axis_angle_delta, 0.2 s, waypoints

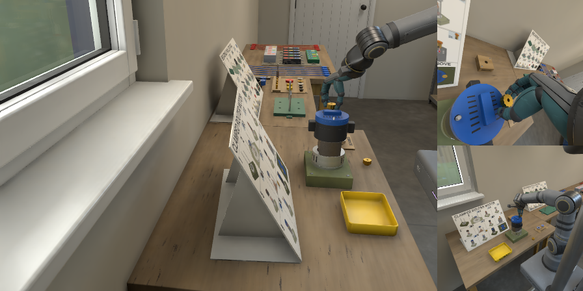R 444 -36 204, -1 1 -100, 60 -80 -1, 29, tips 13 19 104, 18 60 105, 4 60 105. Base. Camera 572 1120 575, 16 -90 -40, -99 -17 -1

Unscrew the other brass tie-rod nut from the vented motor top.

position: 0.2 -0.2 0.1; rotation: -0.01 -0.01 -1.00 35.3; gripper: 2.9; thumb: 0.0 0.0 0.0; index: 0.0 -0.1 0.0; middle: 0.0 -0.1 0.0
base: 0.0 0.0 0.0
